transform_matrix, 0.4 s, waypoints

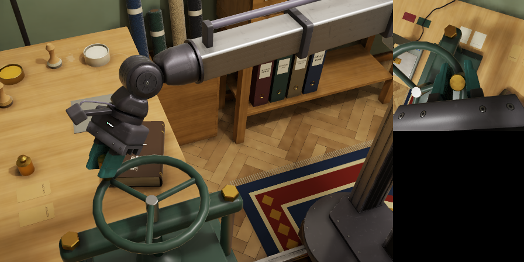R 939 122 365, 57 33 -75, 50 -87 -1, 22. Base. Camera 957 674 1024, -24 -64 -73, -94 35 0
matrix: 0.655 0.498 0.569 0.939 0.370 -0.867 0.333 0.122 0.659 -0.008 -0.752 0.365; gripper: 0.022
base: 0.000 0.000 0.000

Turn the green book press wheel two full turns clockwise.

matrix: 0.653 0.502 0.567 0.862 0.379 -0.865 0.329 0.101 0.655 0.000 -0.755 0.365; gripper: 0.019
